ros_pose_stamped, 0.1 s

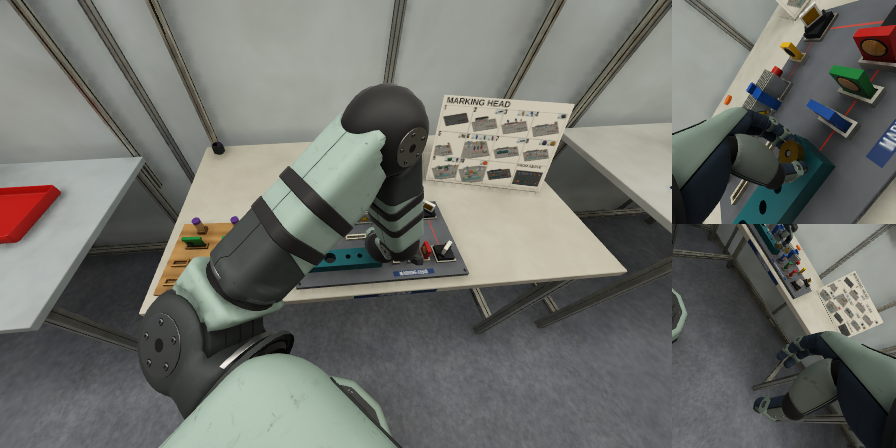R 322 -485 182, 0 0 -100, 57 82 0, 51, tips 12 8 104, 20 71 105, 5 71 105, -8 34 56. L 469 197 59, 0 0 -100, -81 -59 0, 21, tips 13 -22 104, 20 -55 105, 5 -55 106, -8 -36 46. Base. Head 40 52. Camera 112 46 654, 47 40 -78, 64 -76 0
right_pose: {position: {x: 0.3221, y: -0.4849, z: 0.1823}, orientation: {x: 0.301, y: 0.953, z: 0.001, w: 0.001}}
right_gripper: {position: 0.0506}
right_thumb: {thumb_x: 0.0123, thumb_y: 0.0076, thumb_z: 0.1044}
right_index: {index_x: 0.0201, index_y: 0.0708, index_z: 0.1053}
right_middle: {middle_x: 0.0050, middle_y: 0.0709, middle_z: 0.1053}
right_ring: {ring_x: -0.0082, ring_y: 0.0339, ring_z: 0.0556}
left_pose: {position: {x: 0.4690, y: 0.1968, z: 0.0591}, orientation: {x: -0.892, y: 0.453, z: 0.003, w: 0.001}}
left_gripper: {position: 0.0207}
left_thumb: {thumb_x: 0.0135, thumb_y: -0.0217, thumb_z: 0.1044}
left_index: {index_x: 0.0202, index_y: -0.0546, index_z: 0.1054}
left_middle: {middle_x: 0.0053, middle_y: -0.0554, middle_z: 0.1056}
left_ring: {ring_x: -0.0082, ring_y: -0.0357, ring_z: 0.0465}
base: {forward: 0.0000, left: 0.0000, turn_left: 0.000}
head: {pan: 0.700, tilt: 0.901}

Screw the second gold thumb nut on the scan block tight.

right_pose: {position: {x: 0.3219, y: -0.4850, z: 0.1823}, orientation: {x: 0.302, y: 0.953, z: 0.001, w: 0.001}}
right_gripper: {position: 0.0511}
right_thumb: {thumb_x: 0.0124, thumb_y: 0.0068, thumb_z: 0.1045}
right_index: {index_x: 0.0202, index_y: 0.0709, index_z: 0.1053}
right_middle: {middle_x: 0.0050, middle_y: 0.0711, middle_z: 0.1053}
right_ring: {ring_x: -0.0082, ring_y: 0.0338, ring_z: 0.0557}
left_pose: {position: {x: 0.4686, y: 0.1967, z: 0.0597}, orientation: {x: -0.782, y: 0.623, z: -0.001, w: 0.000}}
left_gripper: {position: 0.0060}
left_thumb: {thumb_x: 0.0137, thumb_y: -0.0449, thumb_z: 0.0963}
left_index: {index_x: 0.0182, index_y: -0.0422, index_z: 0.1014}
left_middle: {middle_x: 0.0049, middle_y: -0.0431, middle_z: 0.1005}
left_ring: {ring_x: -0.0082, ring_y: -0.0352, ring_z: 0.0468}
base: {forward: -0.0003, left: 0.0000, turn_left: 0.000}
